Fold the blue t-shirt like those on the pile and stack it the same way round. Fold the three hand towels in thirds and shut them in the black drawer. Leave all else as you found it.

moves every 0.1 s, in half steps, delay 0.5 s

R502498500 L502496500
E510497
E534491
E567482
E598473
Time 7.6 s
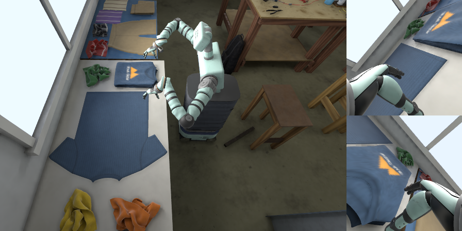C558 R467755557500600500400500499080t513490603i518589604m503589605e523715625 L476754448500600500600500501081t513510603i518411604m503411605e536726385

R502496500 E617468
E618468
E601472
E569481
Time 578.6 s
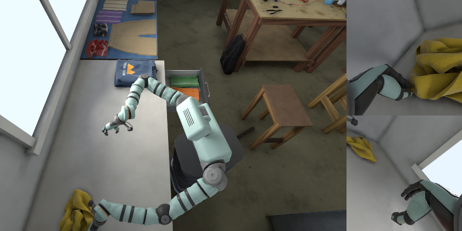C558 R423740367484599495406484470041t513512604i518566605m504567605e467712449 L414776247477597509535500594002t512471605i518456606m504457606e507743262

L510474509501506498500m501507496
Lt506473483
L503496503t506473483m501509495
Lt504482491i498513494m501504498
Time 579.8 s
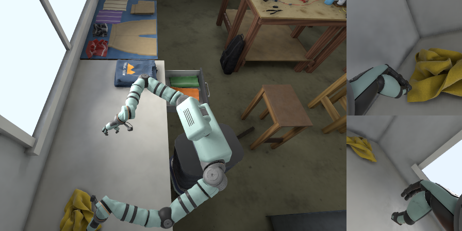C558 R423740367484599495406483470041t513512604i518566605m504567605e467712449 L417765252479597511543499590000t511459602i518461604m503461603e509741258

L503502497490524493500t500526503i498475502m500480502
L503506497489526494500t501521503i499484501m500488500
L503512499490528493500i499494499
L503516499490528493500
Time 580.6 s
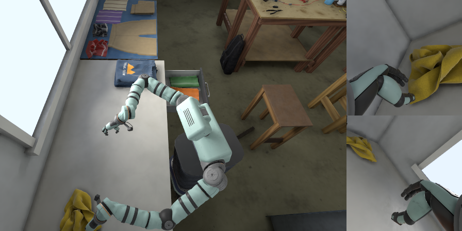C558 R423740367484599495406483470041t513512604i518566605m504567605e468712449 L417767251487599506563504578032t513482605i518437606m503438605e510741256

L501526496494512498500
L501516498496508499500
hold
hold
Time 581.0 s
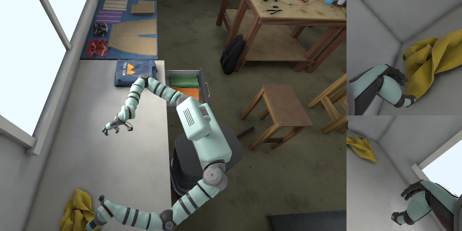C558 R423740367484599495406483470041t513512604i518566605m504567605e468712449 L417772250493600500577506563036t513485605i518436605m503436605e511742255

hold
hold
hold
L504496499
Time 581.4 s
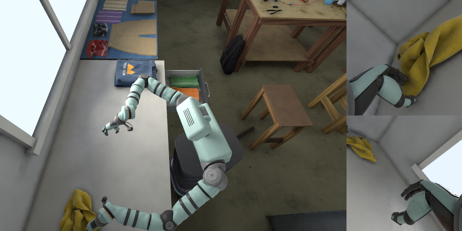C558 R423740367484599495406484470041t513512604i518566605m504567605e467712449 L416777249494600496582507557036t513485605i518436605m503436605e512744255

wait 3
L503500499
L502502501
L504504501
L504504501
L503504499
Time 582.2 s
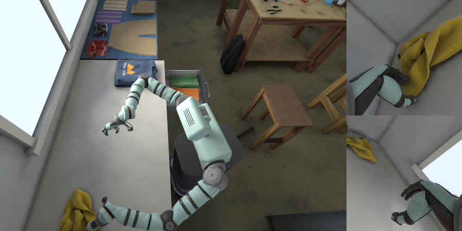C558 R423740367484599495406484470041t513512604i518566605m504567605e467712449 L416777249494600496582507557036t513485605i518436605m503436605e512744255

L503506499
L502508501
hold
L503506499
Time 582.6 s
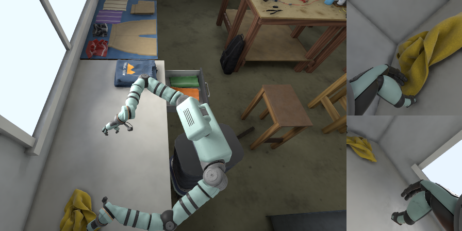C558 R423740367484599495406484470041t513512604i518566605m504567605e467712449 L416778249494600496582507557036t513485605i518436605m503436605e512744255

hold
Li500501501m501500500
L503506499
hold
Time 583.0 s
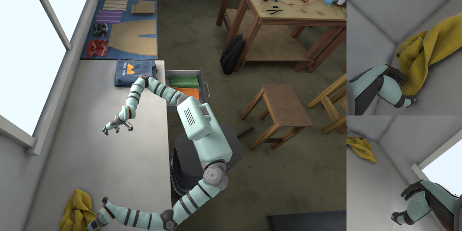C558 R424740368484599495406483470041t513512604i518566605m504567605e467712449 L416778249494600496582507557036t512485604i518436605m503436605e512745255

Li499500500
hold
L504506501499500502500t500495500i500507500m499505500
L509504505496500505500
L513504506493498508500i500507499m500505500
L513504504493498508500t501496500i500508499m500505500
L510506503495500509500t500497500m500505500
L508504502494500511500t500497500i500505500m500505500
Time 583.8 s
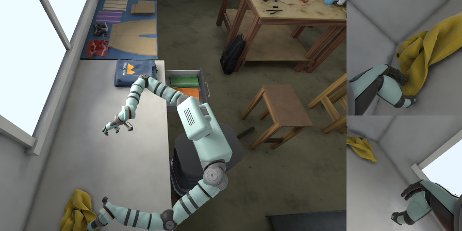C558 R423740367484599495406483470041t513512604i518566605m504567605e467712449 L416778249494600496582507557035t512485604i517437606m504437605e512745255

L508504502493500510500i500505500m500505500
L506506502493500508500t500497501i500505500m500505500
L506506502493500508500i500505500m500506500
L506506502493500508500t500497501i500505500m500506500
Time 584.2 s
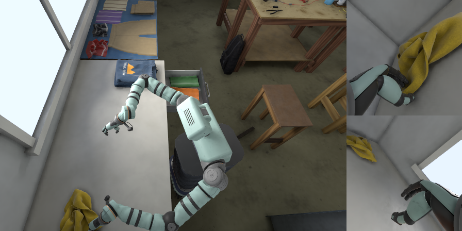C558 R423740367484599495406483470041t513512604i518566605m504567605e467712449 L418778250489599493581513557022t513479604i518445605m503443605e515747253

L506506502493500508500t500495500i500505500m500506500
L506506502494500511500t500495500i500506499m500506499
L504506499495500509500t500494500i500506499m500506500
Lt500497500i500506498m500506500
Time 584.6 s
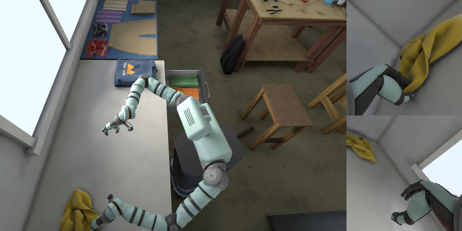C558 R423740367484599495406483470041t513512604i518566605m504567605e467712449 L419778251482598488580521556012t513475604i518452605m503449606e518749251

Lt501492498i499507498m500504498
L501506498t502477491i498516493m501509495
Lt504465482i496524487m502513492
L503504499t505462479i497527485m502514492
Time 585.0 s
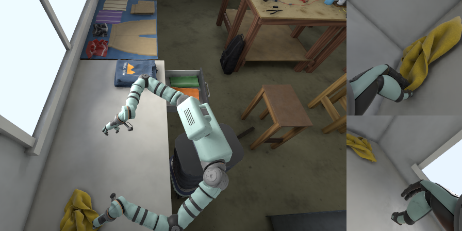C558 R423740367484599495406483470041t513512604i518566605m504567605e467712449 L420778252476596484579529555003t512471605i518456606m503456606e520751250

Lt505463479
hold
Lm502513492
hold
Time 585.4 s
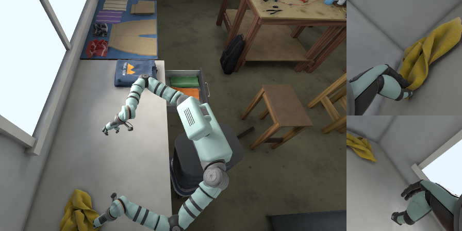C558 R423740367484599495406483470041t513512604i518566605m504567605e467712449 L420778252474595483578531554000t513470605i518457606m503458606e521752250

hold
L503488503501502498500
L504480508501504496500
L503472511503504497500
L503464511504504495500
L503462511502504494500
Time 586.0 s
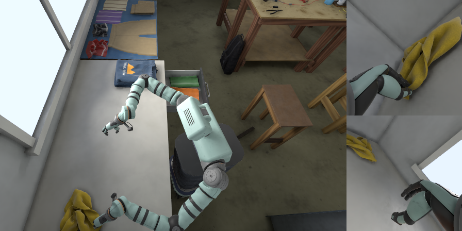C558 R423740367484599495406483470041t513512604i518566605m504567605e467712449 L420778252474595483578531554000t513469605i518457606m503459606e521752250

L503464511502504494500
L505468512504504495500
L503472509503504497500
L503482505
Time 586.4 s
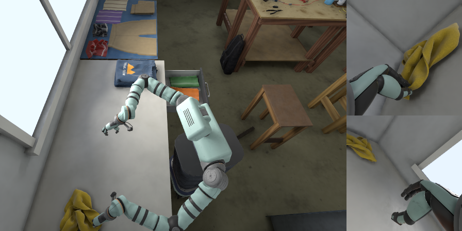C558 R423740367484599495406483470041t513512604i518566605m504567605e467712449 L420773254477596485581527552000t513469605i518457606m503459606e520750250

L504492501
hold
hold
hold
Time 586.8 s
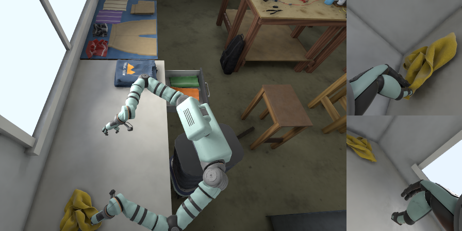C558 R423740367484599495406483470041t513512604i518566605m504567605e467712449 L420767256479597488583524550000t513469605i518457606m503459606e519747250

hold
R506494506499498504500 L499478508499502502500
R511490512498496506500 L498458518499504502500
R512490516498496506500 L498448520499504502500
R512490516498496508500 L498446518499504504500
R510490516498496508500 L500444521499504504500
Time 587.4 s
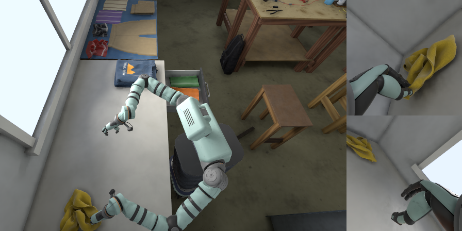C558 R423740367484599495406484470041t513512604i518566605m504567605e467712449 L420765256480597488583524550000t513469605i518457606m503459606e518746250

R510490516498496508500 L501444523499504504500e486474506
R510490514496496507500 L500444527499506504500
R510490516498496508500 L500442527497506503500
R510492516498494508500 L502440528497504503500
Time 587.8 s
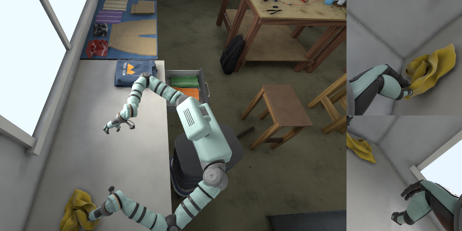C558 R425739370480598493408478467041t513512604i518566605m504567605e470711454 L419756260477597488584526547000t513469605i518457606m503459606e516743251

R510492514498494508500 L503438530498504506500
R512490514498496508500 L502436532498504506500
R513490513496496505500 L504434533498504506500
R510490514496496505500 L506434533498504506500
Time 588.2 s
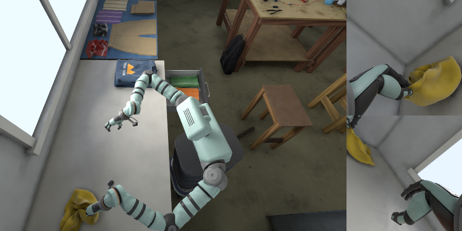C558 R427737373474596490410472465041t513512604i518566605m504567605e474710459 L419744266474596487585528543000t513469605i518457606m503459606e513737252

R510492514498496508500 L506434533498504508500
R510492514498496508500 L506434533498504508500
R508490513496496507500 L508434534498504506500
R508490513496496507500 L508432534496504505500e484462518
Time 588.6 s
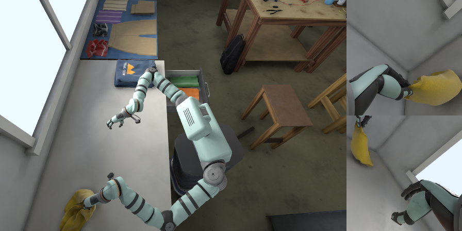C558 R428736376470594487413467463041t513512604i518566605m504567605e479709464 L419730273470595487586532540000t513469605i518457606m503459606e509732255

R510492514498494506500 L511432533496504507500e486462517
R511490512498494506500 L511434533498504508500e488466519
R511490512496496507500 L511436531498504508500
R511492512496496507500 L511438533498504508500
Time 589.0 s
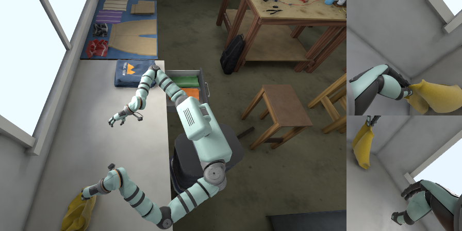C558 R430735379465592484416462461041t513512604i518566605m504567605e483708467 L419718279466593486585537538000t513469605i518457606m503459606e506727258

R509490511496496505500 L511438533498502508500
R508490513498496506500 L514436534498502506500
R509492511498496506500 L519438533498504506500
R510492509496496505500 L522440530498504508500
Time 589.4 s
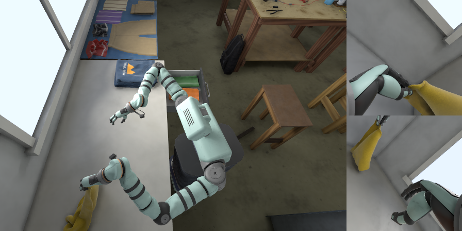C558 R431733382461590480420456459041t513512604i518566605m504567605e490705472 L421702287460591485584542534000t513469605i518457606m503459606e503717262

R508490509496496505500 L524442531498502508500
R508492509496496505500 L524444529498502508500
R508492509498496506500 L525444527498504506500
R508494509498496506500 L527446528498504506500
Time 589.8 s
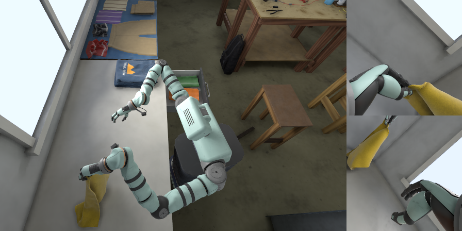C558 R433732385458588477424452457041t513512604i518566605m504567605e496702475 L423689295456588484583547531000t513468605i518457606m503459606e501710268

R508494509496496505500 L529450526498502506500
R508494509 L529452526498502506500
R508494509499498504500 L527454526498502506500
R506494506499496504500 L525456521498502506500
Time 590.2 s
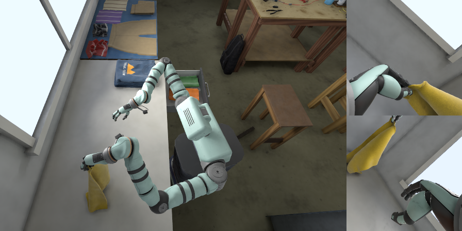C558 R434731387455585473427448456041t513512604i518566605m504567605e501698477 L427677302451586483581551528000t513468605i518457606m503459606e500703272

R506496506499496504500 L522462517498502506500
L513476511
L508490502
hold
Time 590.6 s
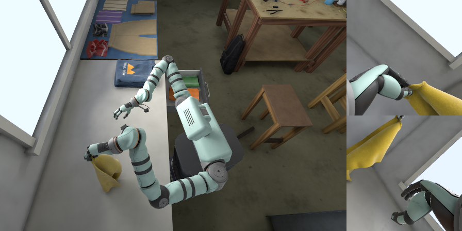C558 R435730389453583471429445456041t513512604i518566605m504567605e505696477 L432668307448584483579555526000t513468605i518457606m503459606e500698275

hold
hold
hold
L505496497
